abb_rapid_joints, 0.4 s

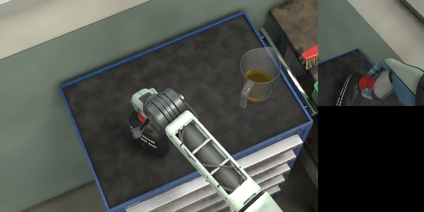R joints 46 3 -27 80 -3 59 7, 441 -622 225, 1 -1 -100, 18 -98 1, 31, tips 12 17 104, 19 61 105, 3 62 104, -10 55 102, -23 58 92. Camera 560 -18 1521, -11 -42 -90, -92 40 -7
MoveAbsJ [46.4,3.4,-27.2,80.4,-2.7,59.5,7.3], vmax, fine, tool0;
g_MoveTo 31.3;
Set_thumb [12.0,17.4,104.0];
Set_index [18.6,60.7,104.8];
Set_middle [3.1,61.9,104.5];
Set_ring [-10.5,55.3,102.5];
Set_little [-22.6,57.7,91.9];

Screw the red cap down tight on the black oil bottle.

MoveAbsJ [40.7,5.5,-28.2,81.1,-22.2,65.9,44.0], vmax, fine, tool0;
g_MoveTo 16.3;
Set_thumb [16.2,50.2,91.9];
Set_index [17.2,41.0,99.0];
Set_middle [3.5,51.0,101.8];
Set_ring [-10.5,55.2,102.5];
Set_little [-22.6,57.9,91.9];
